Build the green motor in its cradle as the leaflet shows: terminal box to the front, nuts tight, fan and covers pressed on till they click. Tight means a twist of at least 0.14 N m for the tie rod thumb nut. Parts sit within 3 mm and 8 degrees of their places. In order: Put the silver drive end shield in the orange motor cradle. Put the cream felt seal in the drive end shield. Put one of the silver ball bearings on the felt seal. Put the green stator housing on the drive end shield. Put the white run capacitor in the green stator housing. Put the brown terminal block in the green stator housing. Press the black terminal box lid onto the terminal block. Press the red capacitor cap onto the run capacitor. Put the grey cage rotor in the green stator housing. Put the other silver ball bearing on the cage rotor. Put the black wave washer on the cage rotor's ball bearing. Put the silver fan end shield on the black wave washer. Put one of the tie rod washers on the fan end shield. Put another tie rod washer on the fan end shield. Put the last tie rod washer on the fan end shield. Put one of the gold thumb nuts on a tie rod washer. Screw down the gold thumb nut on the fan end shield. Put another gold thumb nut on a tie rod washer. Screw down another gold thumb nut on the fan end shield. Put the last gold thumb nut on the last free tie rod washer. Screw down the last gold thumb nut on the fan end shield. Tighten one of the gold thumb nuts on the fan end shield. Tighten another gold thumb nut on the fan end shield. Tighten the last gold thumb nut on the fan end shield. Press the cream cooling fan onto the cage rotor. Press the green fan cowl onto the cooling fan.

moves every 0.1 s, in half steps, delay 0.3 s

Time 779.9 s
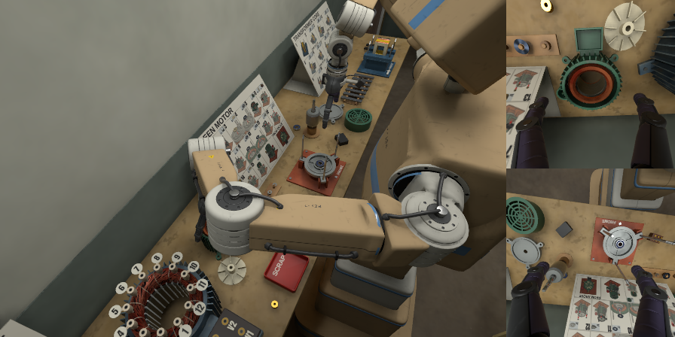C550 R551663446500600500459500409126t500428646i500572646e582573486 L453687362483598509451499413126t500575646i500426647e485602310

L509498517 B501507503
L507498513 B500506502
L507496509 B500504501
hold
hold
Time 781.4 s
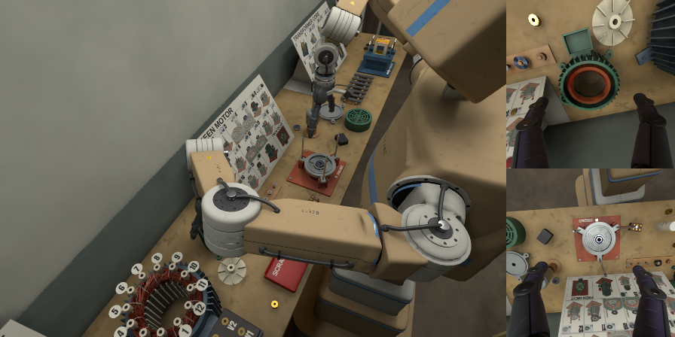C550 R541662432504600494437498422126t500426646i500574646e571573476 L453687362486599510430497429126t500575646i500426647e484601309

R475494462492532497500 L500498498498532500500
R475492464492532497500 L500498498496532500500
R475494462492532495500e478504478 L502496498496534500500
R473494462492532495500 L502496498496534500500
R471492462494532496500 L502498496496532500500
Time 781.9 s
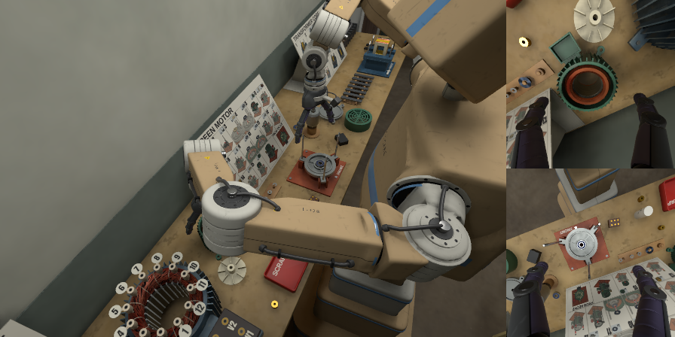C550 R535661423505599487419497441126t500426646i500574646e565575472 L453687362489599511414496449126t500575646i500426647e484600309

R473492462494532496500 L502498498496532500500
R477492464492530497500 L504496500498532500500
R475494464492532497500 L502496500498532502500
R475494464492532497500 L502498498496532500500
R473498464490530497500 L502498498496532500500
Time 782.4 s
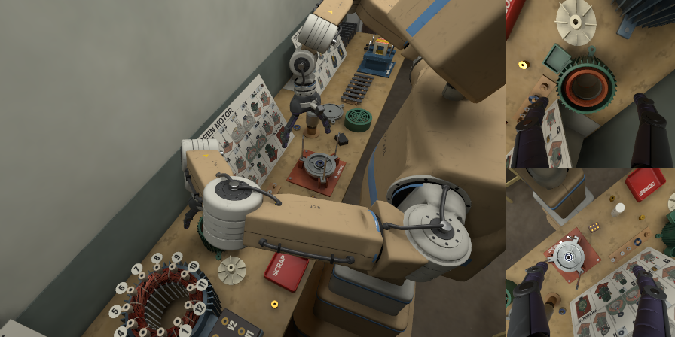C550 R526659412505598479405498469126t500426646i500574646e559577466 L453687361492599510402495480126t500575646i500426647e485598311

R470502466488530499500 L502498498496532500500
R470506470486530503500 L502496498496532502500
R470506474485528507500 L502496500496532500500
R472508474483528509500 L502496500496534500500
R472510472483528509500 L504496498496534500500
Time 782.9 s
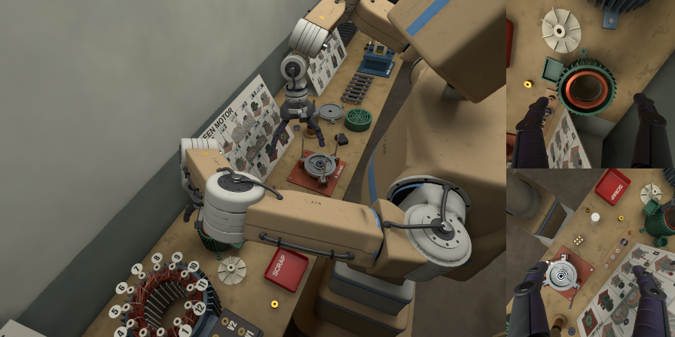C550 R519660404501596471400499494126t500426646i500574646e555581464 L452687361495599509400495506126t500575646i500426647e485598313

R472512470481528509500 L502496498498532500500
R470514470481528507500e489560511 L502498498498532500500
R470512472483526507500e485592509 L502498498496532502500
R468512474483528509500e484618503 L502498500496532502500
R470512474483528509500e489630491 L502498498496532500500
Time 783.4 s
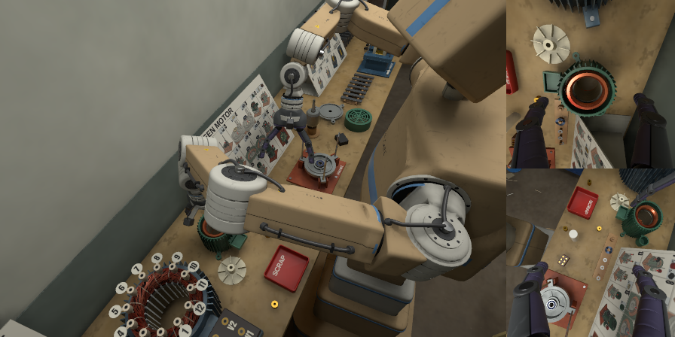C550 R509663395485589458403494522126t500426646i500574646e553592467 L452687361498600507408496538126t500575646i500426647e486596316

R470512474483528509500e492628475 L500494498496532500500
R472516472483528507500e497624462 L504496498496532500500
R472516472483528507500e503610456 L504496498498532500500e503508516
R472514472485528509500e509594455 L502498498498532500500e503512516
R470514472485528509500e513580457 L502500496496532500500e503512518
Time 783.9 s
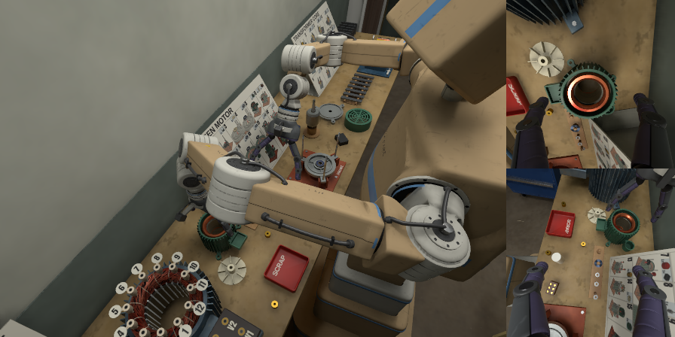C550 R499667388469581450411494546126t500426646i500574646e550624463 L452687361499600504423497564126t500575646i500426647e487595320

R470512470483528509500e515564463 L502496498496530502500e505510518
R468514470483528509500 L504498498496524502500e503512514
R464514469483528509500 L504498498498518500500
R460518471485526509500 L504498498498514500500
R456520471487522511500e523550464
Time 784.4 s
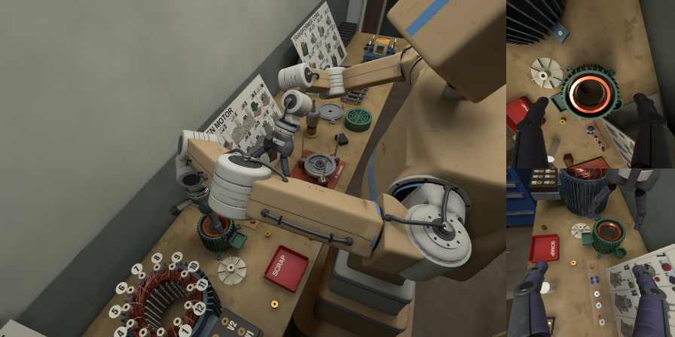C550 R491670382454573449424497565126t500426646i500574646e553640455 L452687361500600502441499581126t500575646i500426647e488596322

R452528470491518513500e525550460
R446534470491516513500
R444536472491514513500
R446534474493512514500
R453526478495512514500
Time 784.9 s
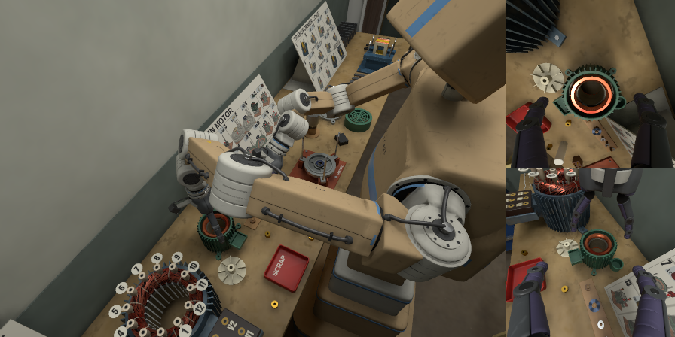C550 R477678374438562453440501580126t500426646i500574646e558654444 L452687361500600500448500585126t500575646i500426647e488596323

R465518481495510512500
R475510484495506510500
R487502491
hold
hold
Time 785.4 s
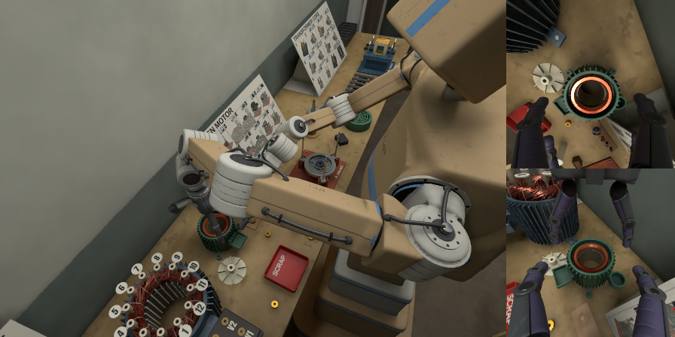C550 R465685369429555456447501585126t500426646i500574646e558656438 L452687361500600500448500585126t500575646i500426647e488596323

hold
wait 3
R504494500 L506496498
hold
hold
hold
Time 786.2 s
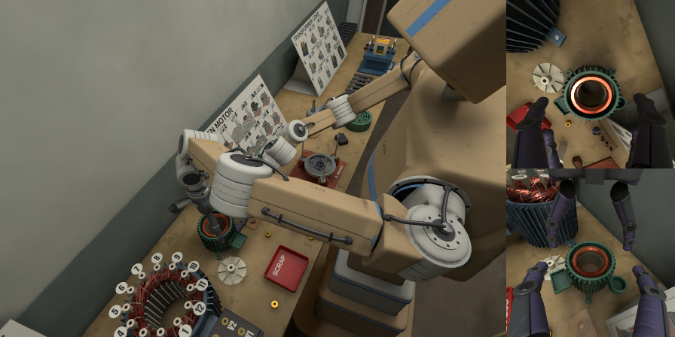C550 R464685368428554456448500585126t500426646i500574646e558656437 L452687361500600500448500585126t500575646i500426647e488596323

Re489486509
Re478468522
Re470454528
Re468448528
Re468446522
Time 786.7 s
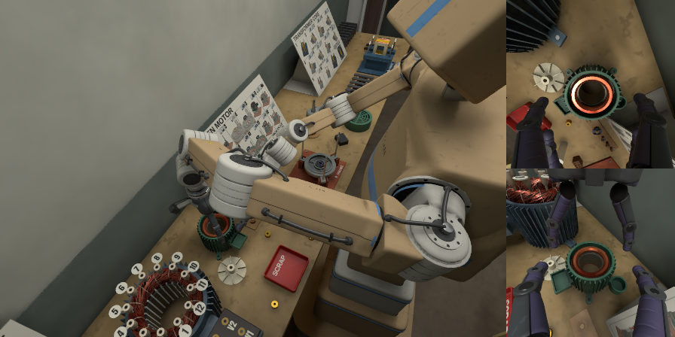C550 R465685368428554456448500585126t500426646i500574646e556654440 L452687360500600500448500585126t500575646i500426647e488596322

Re471442518
Re471440510
Re478450504
hold
hold
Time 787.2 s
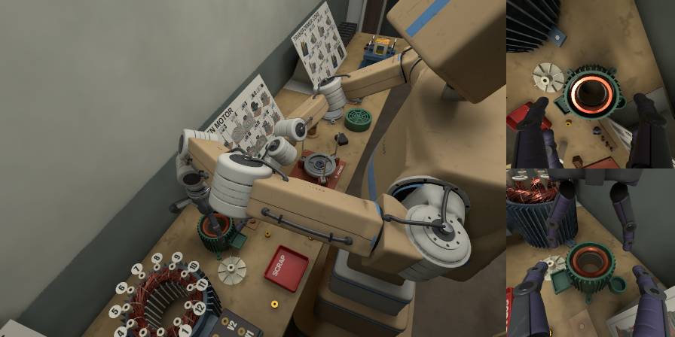C550 R464685368428554456448500585126t500426646i500574646e549640446 L452687360500600500448500585126t500575646i500426647e488596322

hold
R500502500 L504502500
R498508498 L504506500
R496514496e503520484 L504510500
R496518496500502500500e505524482 L504512500
R496522496e505522480 L504514498
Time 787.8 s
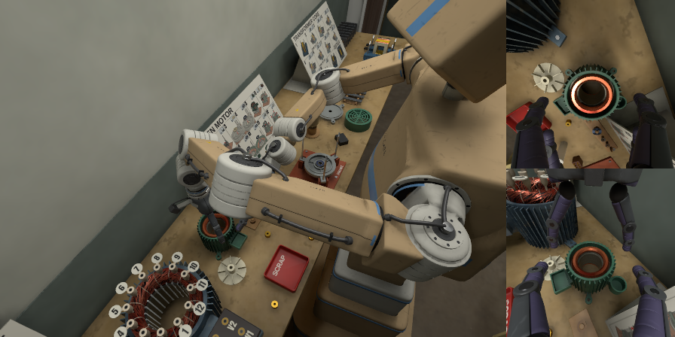C550 R464685368428554456448500585126t500426646i500574646e548637446 L452687361500600500448500585126t500575646i500426647e488596322

R494520496e506518478 L502512498
R494520496e506518478 L502514498
R494520496e506518478 L504516500500502500500
R494518496e504516476 L506516500
R494518496e504514474 L504512500
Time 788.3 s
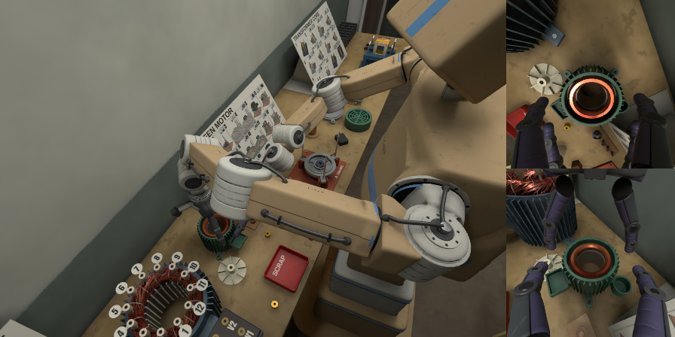C550 R462691367428554456448500586126t500426646i500574646e549643440 L451691360500600500448500585126t500575646i500426647e488600323

R492516495e504510474 L504510500
R492514493e502510472 L504512500
R494510496e502508476 L504508500
R496506498e501506480 L504504500
R500502500
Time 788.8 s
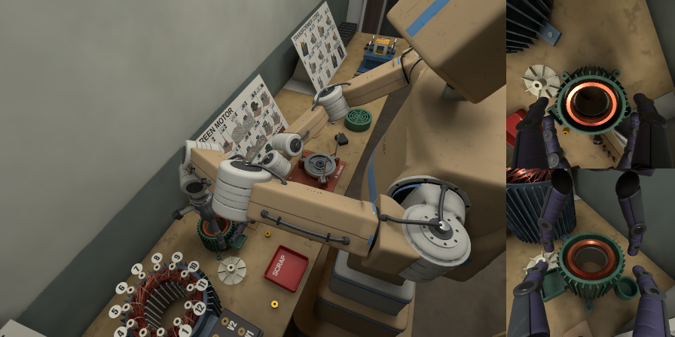C550 R459697365428554456448500586126t500426646i500574646e551646434 L452696361500600500449500586126t500575646i500426647e488603324

hold
hold
hold
R502498500 L502498500
R500498500 L502500498
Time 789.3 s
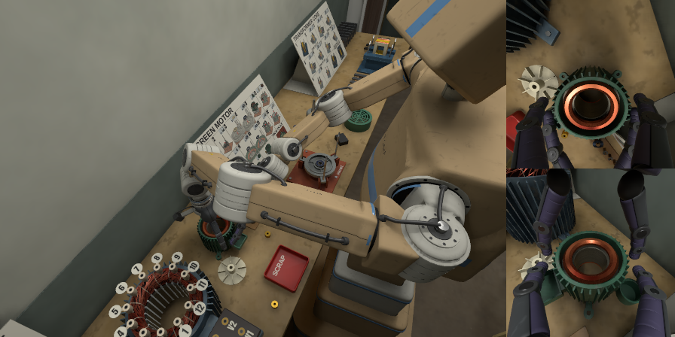C550 R458699364428554456448500586126t500426646i500574646e551648432 L452697361500600500449500586126t500575646i500426647e488603324

R500498500e503504488 L502502498
R500498500e505508488
hold
hold
hold
L504498498
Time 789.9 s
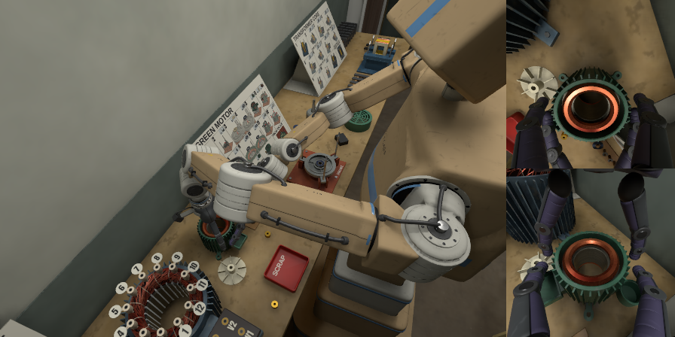C550 R458699364428554456448500585126t500426646i500574646e552649431 L451698361500600500449500586126t500575646i500426647e488604325

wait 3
Rt500506500i500494500 Lt500494500i500505500
hold
Rt500505500i500495500 Lt500495500i500505500
Rt500504500i500495500 Lt500496500i500504500
Ri500495500 Li500505500
Rt500503500i500495500 Lt500497500i500504500
Rt500503500i500495500 Lt500497500i500504500
Rt500503500i500495500 Lt500497500i500504500
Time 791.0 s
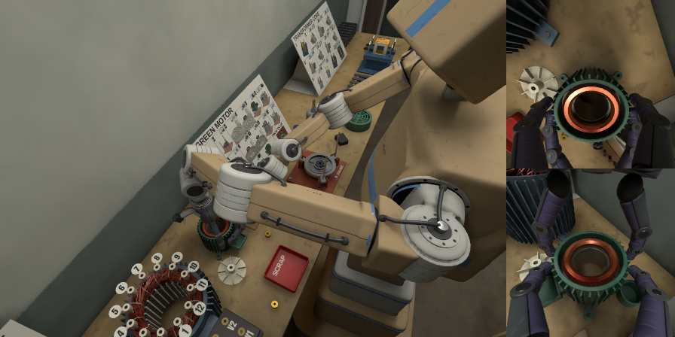C550 R457699364428554456448500586115t500434646i500565647e552649431 L451698360500600500449500586117t500567646i500433647e488604325

Rt500503500i500501500 Lt500497500i500504500
Rt500499500i500499500 Lt500497500i500499500
Rt500513502i500476502 Lt500496501i500509501
Rt500529501i500454497 Lt500480502i500533501
Rt500541498i500439489 Lt500465500i500554494
Lt500459498i500560490
Rt500542497i500440488 Lt500459497i500560488
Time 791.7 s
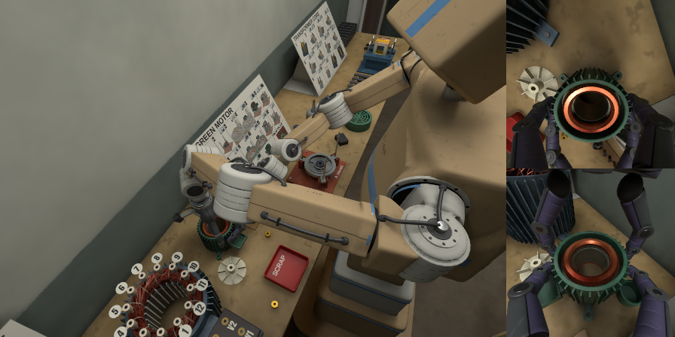C550 R457699364428554456448500586106t500438646i500560647e552649431 L451698360500600500449500586107t500562646i500438647e488604325

hold
Li500561488
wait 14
R504496498 L506494498
hold
R502494498
L506492498
R502492498
hold
L506490500
hold
